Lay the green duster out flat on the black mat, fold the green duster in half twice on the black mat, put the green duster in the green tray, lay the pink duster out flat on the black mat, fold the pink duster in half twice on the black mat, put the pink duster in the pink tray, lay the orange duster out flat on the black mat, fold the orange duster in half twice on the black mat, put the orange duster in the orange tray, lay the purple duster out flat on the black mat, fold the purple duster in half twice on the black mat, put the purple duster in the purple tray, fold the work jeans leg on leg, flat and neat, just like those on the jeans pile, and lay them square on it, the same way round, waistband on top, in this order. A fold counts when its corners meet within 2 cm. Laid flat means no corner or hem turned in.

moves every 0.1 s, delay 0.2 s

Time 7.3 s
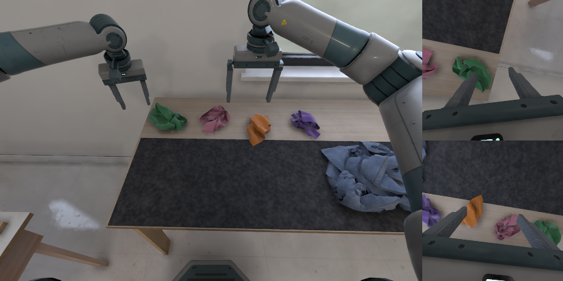C549 R531594378501600499400501500128e601549333 L427609391490598518407497463080e377541318 E500549

L506528560508489502500
L507528559508489502500
L507526557507490503500
L507521547506491502500e550517523
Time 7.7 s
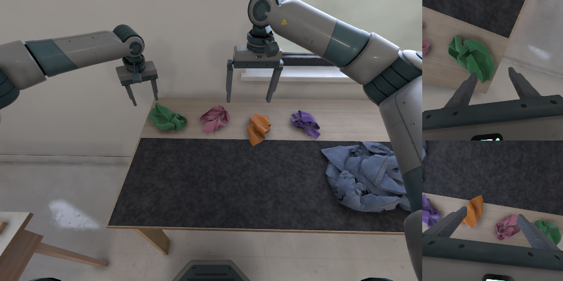C549 R531594377501600499400501500128e601549333 L429618410485596523412498452080e390547327 E500549

L506515536505494502500
L503508521504496501500
hold
L500500503
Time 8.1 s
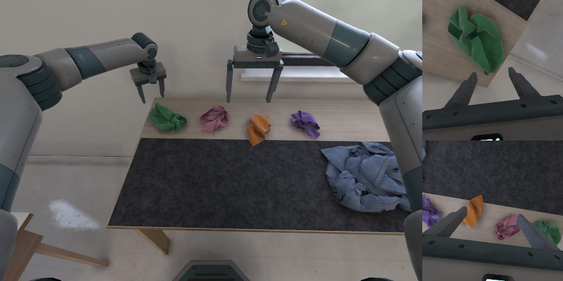C549 R531595377501600499400501500128e601549333 L430626424481595526417499444080e403552332 E500549

hold
hold
hold
hold
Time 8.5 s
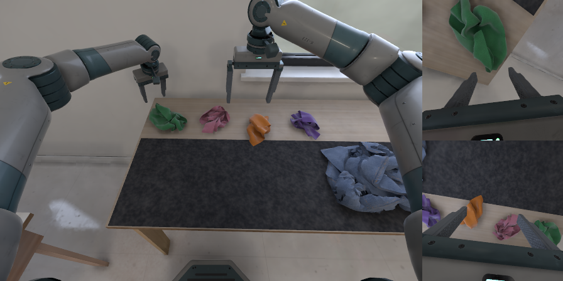C549 R531595377501600499400501500128e601549333 L431626426480594528418500443080e404552333 E500549

hold
L500498498
L500498497
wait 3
L507502494499500500464
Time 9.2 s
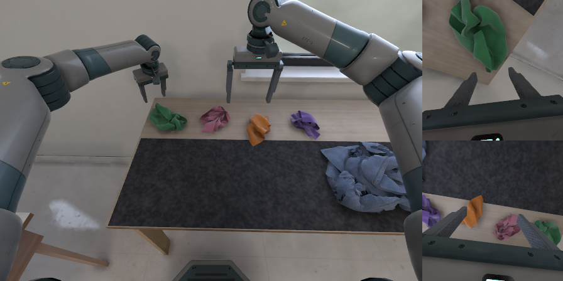C549 R531595377501600499400501500128e601549333 L431626426481594528418500443080e403552333 E500549

L514507489498499499500
L523513483496499497500
L528517479495499496500
L530521477494499495500
